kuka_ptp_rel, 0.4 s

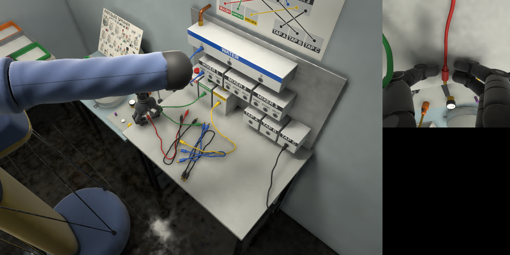R joints 79 24 -125 101 -47 -17 -5, 628 -66 804, 2 9 -100, -98 22 -1, 26, tips 0 -25 159, 15 24 160, -15 24 160. Torso joints 933. Base. Camera 254 -969 1961, 35 49 -80, 76 -64 -6

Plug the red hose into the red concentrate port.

GRIP(13.4)
SET_thumb({thumb_x 0.0, thumb_y 6.4, thumb_z -0.1})
SET_index({index_x 0.0, index_y -8.2, index_z -0.1})
SET_middle({middle_x 0.0, middle_y -8.0, middle_z 0.0})
